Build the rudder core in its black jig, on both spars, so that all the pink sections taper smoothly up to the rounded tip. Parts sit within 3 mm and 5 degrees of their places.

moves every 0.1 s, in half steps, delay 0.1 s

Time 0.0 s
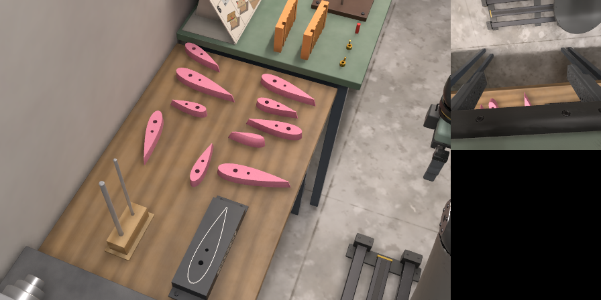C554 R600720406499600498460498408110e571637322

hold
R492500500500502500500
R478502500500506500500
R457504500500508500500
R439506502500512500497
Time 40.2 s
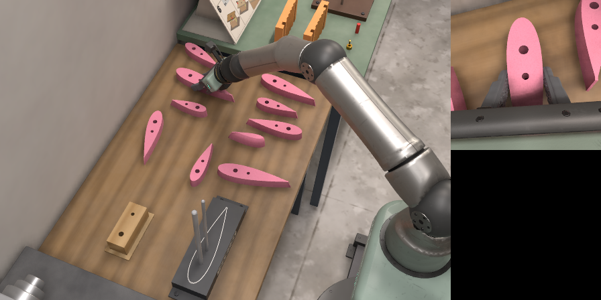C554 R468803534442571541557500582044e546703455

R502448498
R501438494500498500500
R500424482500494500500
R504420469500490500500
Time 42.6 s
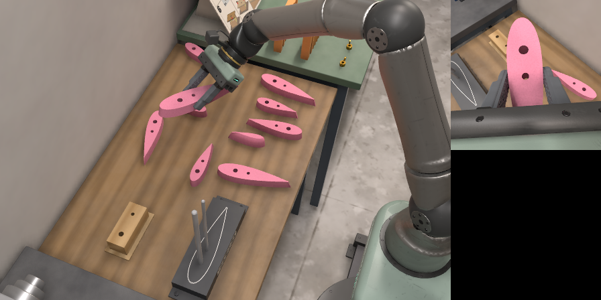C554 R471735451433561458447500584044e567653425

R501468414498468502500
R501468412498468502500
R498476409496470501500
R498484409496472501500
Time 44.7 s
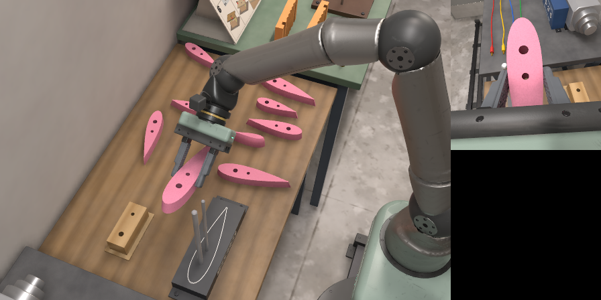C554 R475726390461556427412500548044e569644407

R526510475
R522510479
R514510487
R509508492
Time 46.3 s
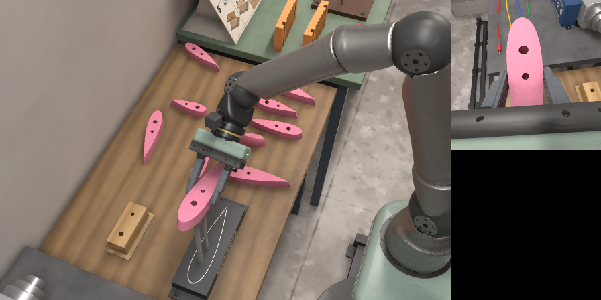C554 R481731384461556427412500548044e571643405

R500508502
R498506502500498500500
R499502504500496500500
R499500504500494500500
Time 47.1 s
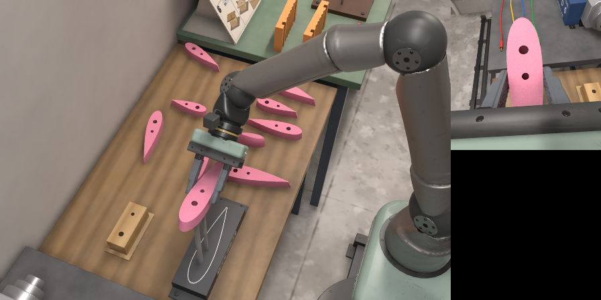C554 R481732386465556425410500543044e568645407

R500498500502498500500
R500500500500498500500
hold
hold
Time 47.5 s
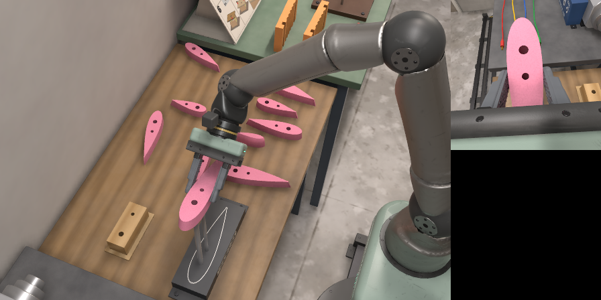C554 R481732386466557425409500542044e568645407

hold
hold
R500500500502500500500
R500500500505500497500
R500500500507500496500
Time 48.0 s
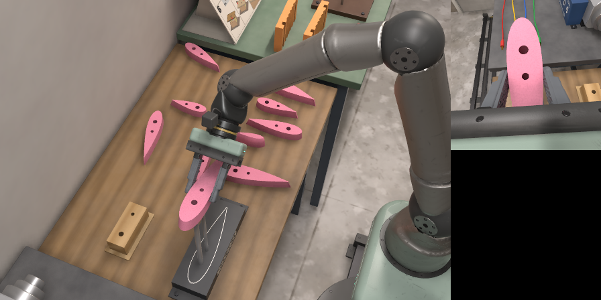C554 R481732386466558426409500542044e568645407

R500500498507500496500
R500500498509500496500
R500500500509500496500
R500502500509500496500
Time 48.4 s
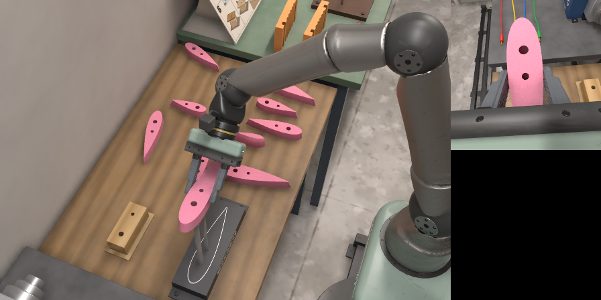C554 R481732386468564430409500542044e569644405

R500504498509500496500
R500504498509500496500
R500506500509500496500
R500510500
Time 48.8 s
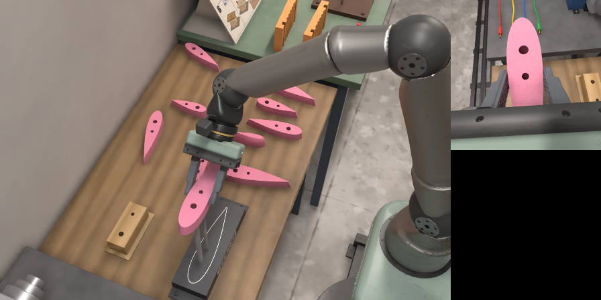C554 R481733386470569435409500542044e569643403

R500510500502500500500
R500510500
R500510500
R500510502
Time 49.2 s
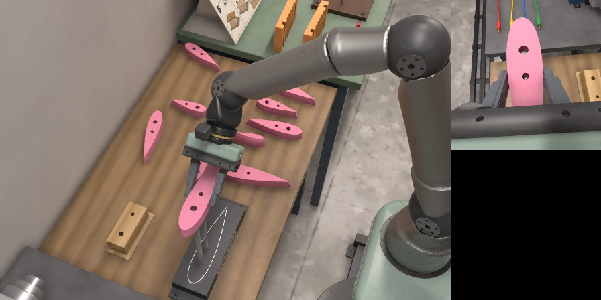C554 R481735386470571436409500542044e568643403

R500510502
R500510500
R500510500
R500510500
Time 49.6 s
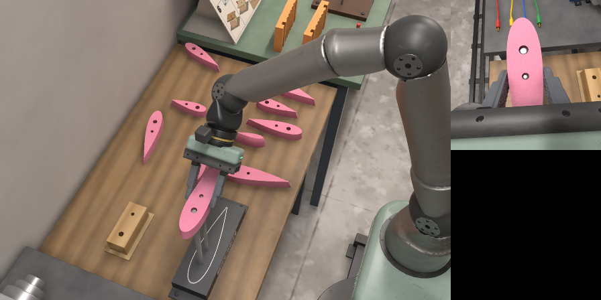C554 R481738386470571436409500542044e567644404

R500510500
R500508498
R500506498
R500504500
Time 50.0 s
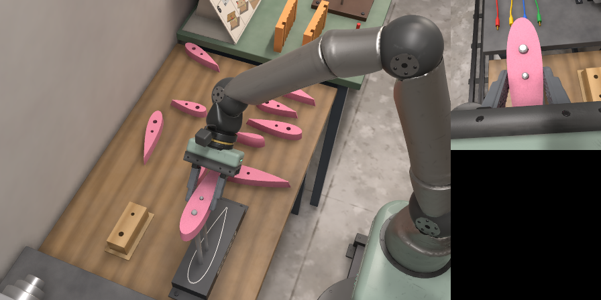C554 R481740386470571436409500542044e566645404

hold
hold
hold
R500508500
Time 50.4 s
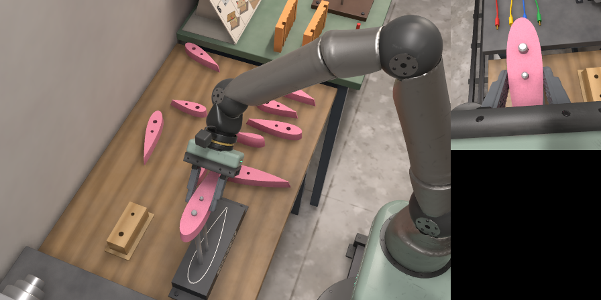C554 R481740386470571436409500542044e566645404

R500516500
R500526500
R500534500
R500542500
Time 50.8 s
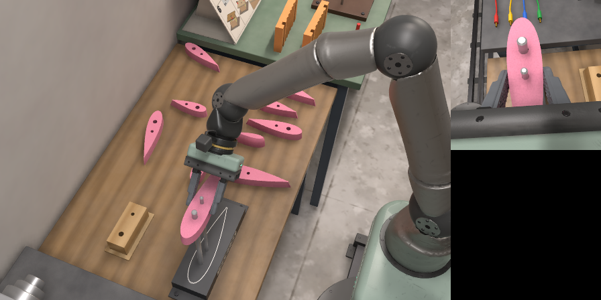C554 R481746386470571436409500542044e564646407

R500544500
R498544500
R500544500
R500544500
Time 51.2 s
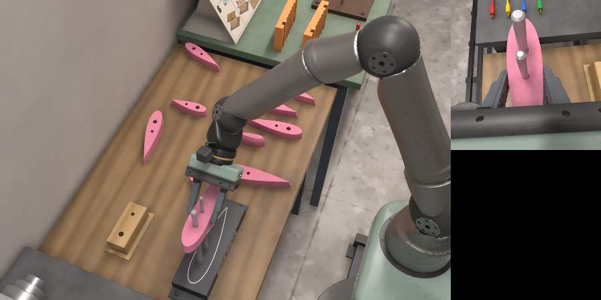C554 R480756386470571436409500541044e559650410

R498544502
R498544502
R500544500
R502544500
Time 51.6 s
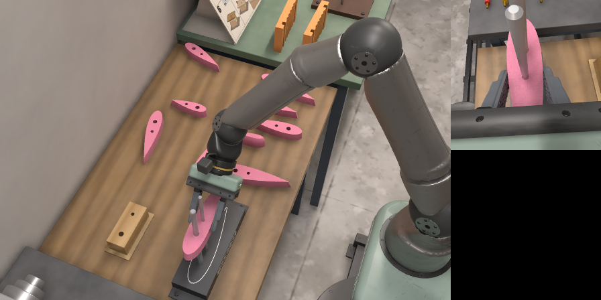C554 R480766386470571436409500541044e553654415

R502544500
R502544500
R502546500
R502546502
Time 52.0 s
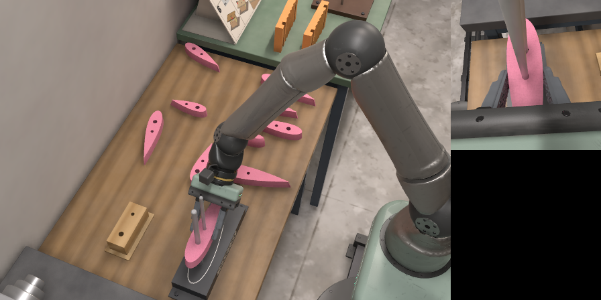C554 R481776386470571436409500542044e548660419

R500544502
R498540500
R498532500
R500522500
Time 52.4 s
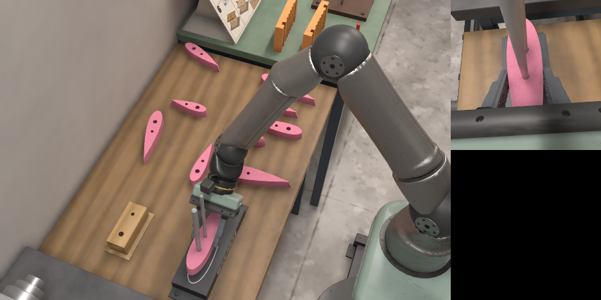C554 R481785386470571436409500541044e544666423

R500514500
hold
R500502500
hold
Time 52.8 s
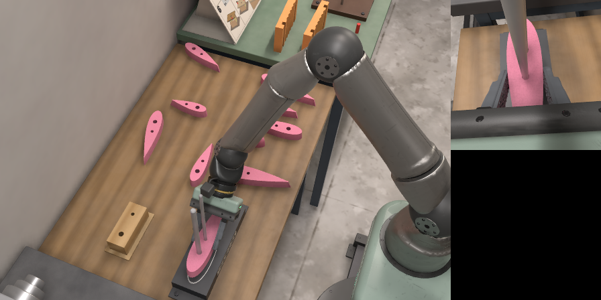C554 R481787386470571436409500542044e543667424

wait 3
R502502500
R502506500
R500508500
R500510500
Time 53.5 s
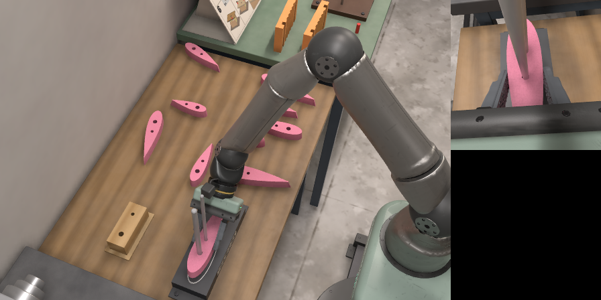C554 R481788386470571436409500542044e543668425

R500510500
R500512500
R500512500
R500512500
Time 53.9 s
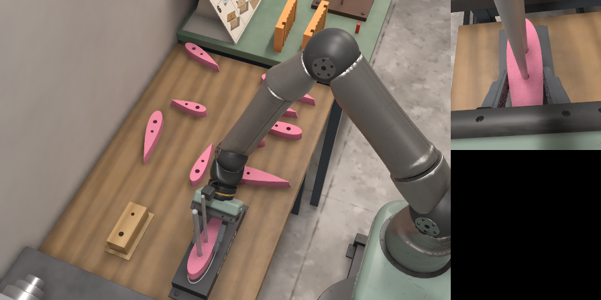C554 R481790386470571436409500541044e542670426

R500510502
R500510500
R500512500
R500512500
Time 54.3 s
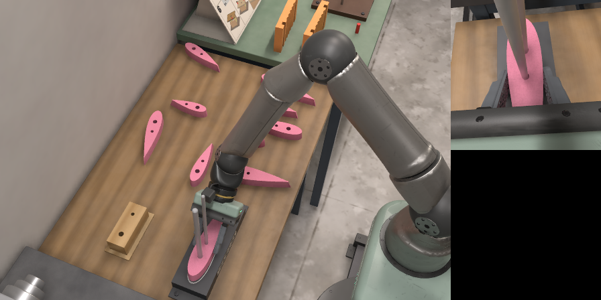C554 R481793386470571436409500542044e541672427

R500512500
R500508500
R500506500
R500500500
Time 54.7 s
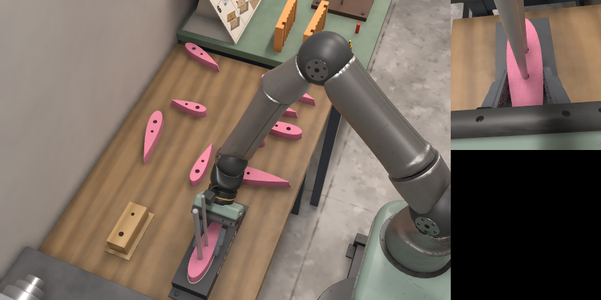C554 R481794386470570436409500542044e540673428

hold
hold
hold
hold
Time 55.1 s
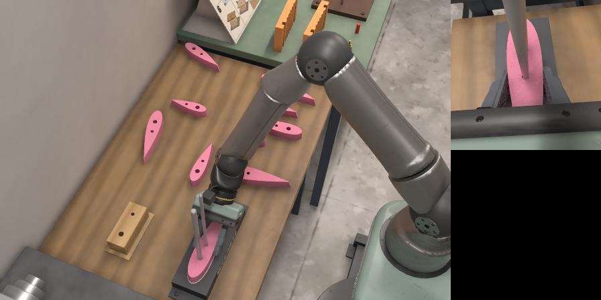C554 R481794386470571436409500542044e540673427

hold
hold
R500500500502500500528
R500500498
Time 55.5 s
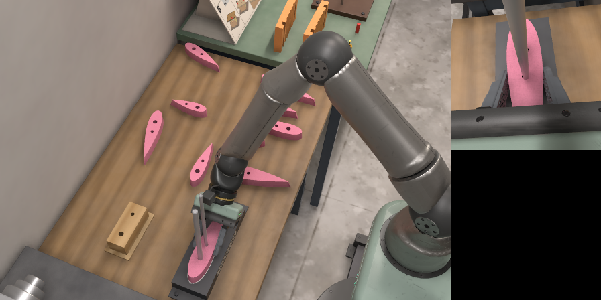C554 R481794386470571436409499542058e540673427

hold
hold
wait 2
R504490509
R508480521498500500506
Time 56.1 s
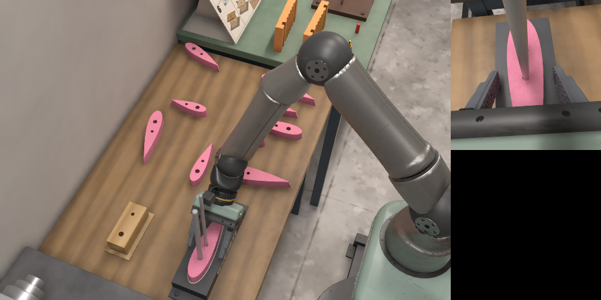C554 R481794386470571436409499542072e540672427

R513466534498502500500
R515456546500504500500
R519458557500510500497
R523470567500518500500
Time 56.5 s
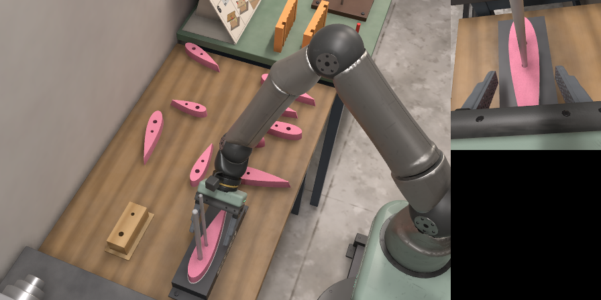C554 R483787393469571436410499543078e545667427

R523480563500524500500
R518486551500528500500
R515490544500530500500
R514492540500532500500
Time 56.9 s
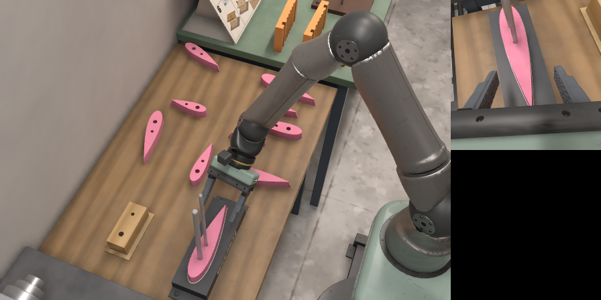C554 R488782406458571443419499558075e555662429

R513494536500532500500
R511496533500530500500
R508496531500530500500
R508496531500532500500
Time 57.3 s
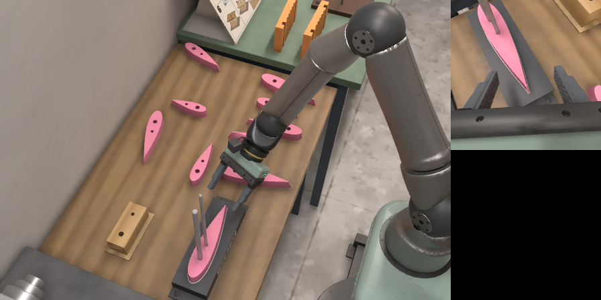C554 R490780415444571456438499578075e563658430

R510496531500532500500
R512496530500532500500
R513500534500530500500
R516502538500530500500
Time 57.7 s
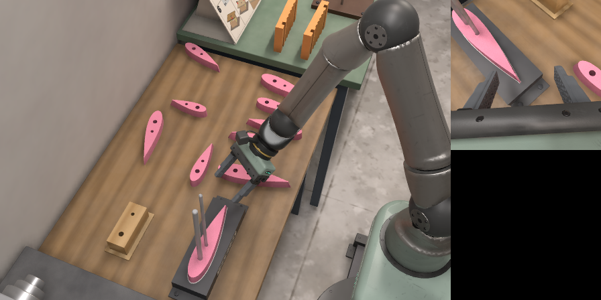C554 R492780423435571471459500591075e567655430

R518504537500532500500
R517506535500532500500
R519510535500532500500
R523514534500530500500
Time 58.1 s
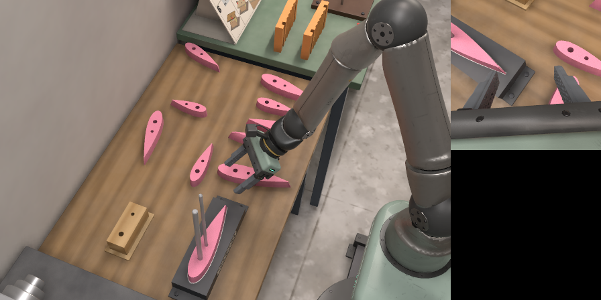C554 R495781430431571485479500598075e569655430

R523518534500530500500
R523522534500532500500
R525522534500532500500
R527522531502530500500
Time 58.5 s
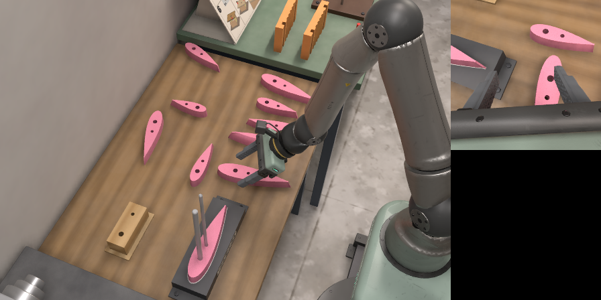C554 R501785439429571504506500600075e566656430

R522520526502526500500
R518518521500522500500
R513514516500516500500
R508510509500510500500
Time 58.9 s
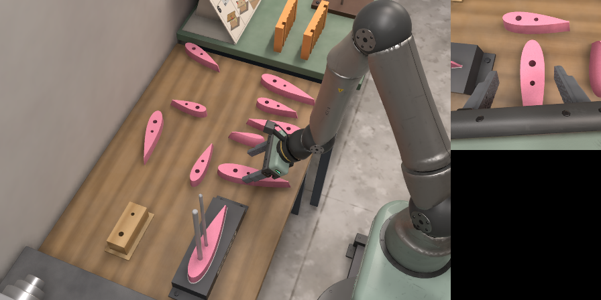C554 R506789445431570518525500597075e562658430

R505506503500506500500
hold
hold
R496508501500500500503
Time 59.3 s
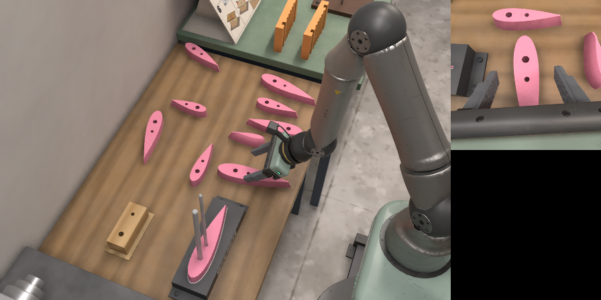C554 R506790446432570520528500596075e561659431

R492518502500500500494
R491532504e482528524
R491540504500500500496
R493540504
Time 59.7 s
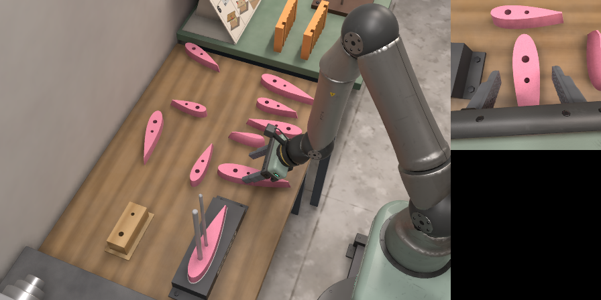C554 R505796447432571520528500596065e557665435

R496538501
R498528500
R500518498
R502510498
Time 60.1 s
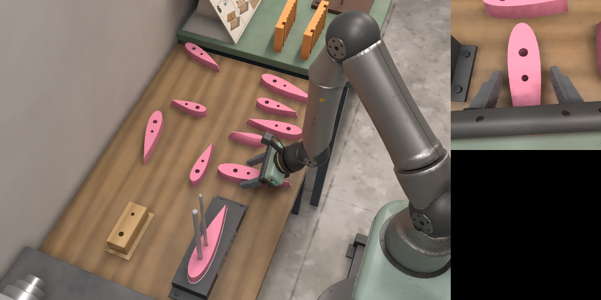C554 R504803447432570520528500596065e553671439

hold
R500500500
hold
R500500500500500500460
R500500500500500500460
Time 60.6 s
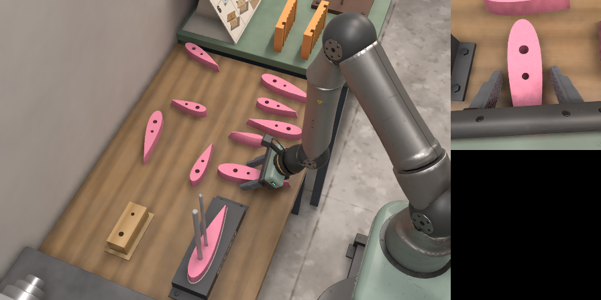C554 R504804447432570520528500596065e552671439

R500500500500500500460
R500500500500500500490
R500500500500500500490
R500500500500500500490
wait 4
R500484500
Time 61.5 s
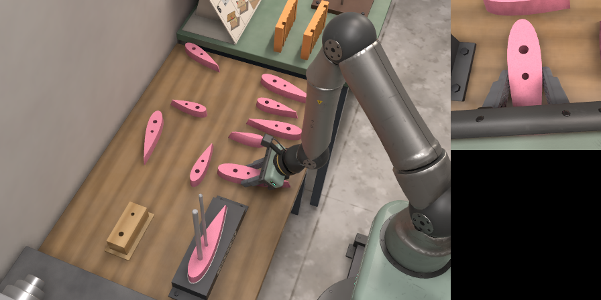C554 R504804447432570520528500596042e552671439

R500466500
R498448498
R494434499500498500500
R492420500500494500500
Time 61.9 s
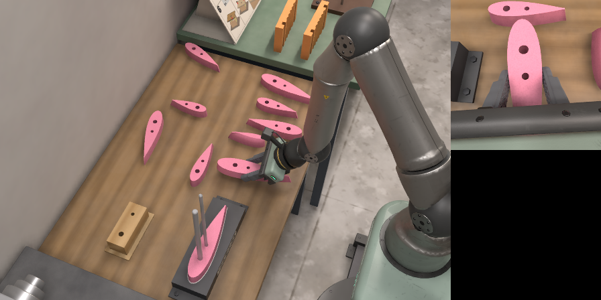C554 R503793447432570520528500596042e559661432

R489414496500488500500e569436456
R482414491500480502500
R475418487500472502500
R473426485500468502500
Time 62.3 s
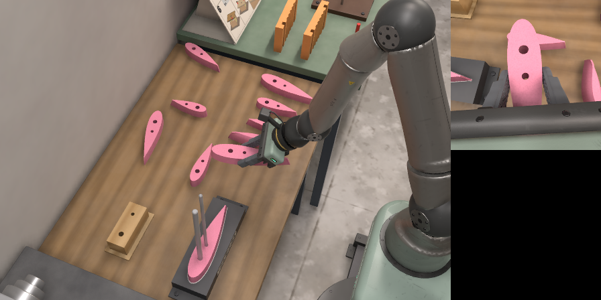C554 R499774444429570510513499599042e574649423

R473434487498468502500
R473438487498468502500
R474440483499468504500
R473442479499468504500
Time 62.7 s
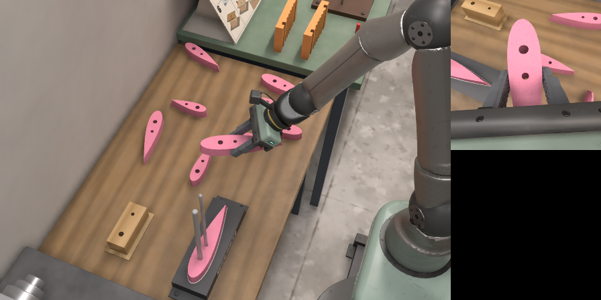C554 R494759441427568492489500599042e581645419

R473444477498466502500
R473442475500466502500
R472444471500468502500
R469446467498468502500
